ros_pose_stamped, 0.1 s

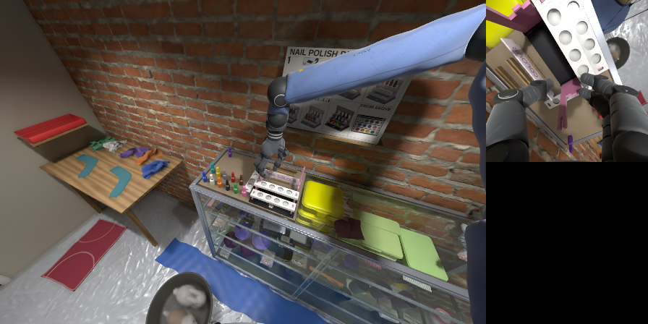R 695 -128 1248, -1 1 -100, -50 86 1, 47, tips 0 -35 177, 15 34 178, -15 34 178. Base. Head 0 40. Camera 144 -6 1768, 76 0 -65, 0 -100 0
pose: {position: {x: 0.6950, y: -0.1284, z: 1.2477}, orientation: {x: 0.261, y: -0.965, z: -0.004, w: 0.004}}
gripper: {position: 0.0466}
thumb: {thumb_x: 0.0000, thumb_y: -0.0352, thumb_z: 0.1766}
index: {index_x: 0.0152, index_y: 0.0337, index_z: 0.1782}
middle: {middle_x: -0.0152, middle_y: 0.0341, middle_z: 0.1783}
base: {forward: 0.0000, left: 0.0000, turn_left: 0.000}
head: {pan: -0.001, tilt: 0.701}

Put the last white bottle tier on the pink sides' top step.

pose: {position: {x: 0.7223, y: -0.1168, z: 1.2565}, orientation: {x: 0.130, y: -0.991, z: -0.005, w: -0.001}}
gripper: {position: 0.0467}
thumb: {thumb_x: 0.0000, thumb_y: -0.0353, thumb_z: 0.1763}
index: {index_x: 0.0152, index_y: 0.0338, index_z: 0.1781}
middle: {middle_x: -0.0152, middle_y: 0.0335, middle_z: 0.1782}
base: {forward: -0.0001, left: 0.0000, turn_left: 0.000}
head: {pan: 0.002, tilt: 0.701}
